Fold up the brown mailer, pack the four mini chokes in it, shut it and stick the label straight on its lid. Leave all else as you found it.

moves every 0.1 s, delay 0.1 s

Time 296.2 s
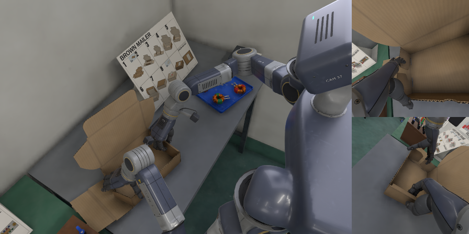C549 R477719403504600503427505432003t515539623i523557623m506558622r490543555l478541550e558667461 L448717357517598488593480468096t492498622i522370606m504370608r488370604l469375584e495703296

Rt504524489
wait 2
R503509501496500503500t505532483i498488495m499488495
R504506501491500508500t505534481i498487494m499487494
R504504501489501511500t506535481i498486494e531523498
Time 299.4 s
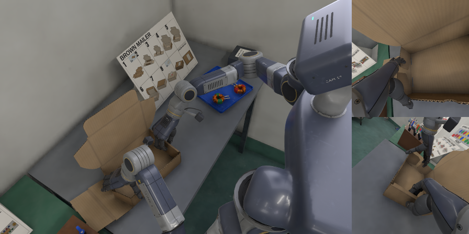C549 R478719402491599492427488433003t514539623i522557623m506558623r489544557l478541550e569674462 L448717357517598488593480468096t492498622i522370607m504370608r488370604l469375584e495703296

R503499500
R501500499502502496500t506534481i498485494m499485492
R500500498506502491500
R500500498508501489500
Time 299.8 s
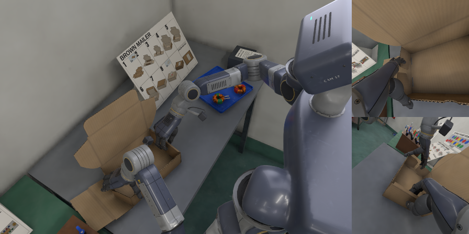C549 R479719402493600494426490433003t514540623i522558624m505559624r489544556l478541550e566672462 L448717357517598488593480468096t492498622i522370607m504370608r488370604l469375584e495703296

R500500498508500489500
R500500499505501493500
hold
hold
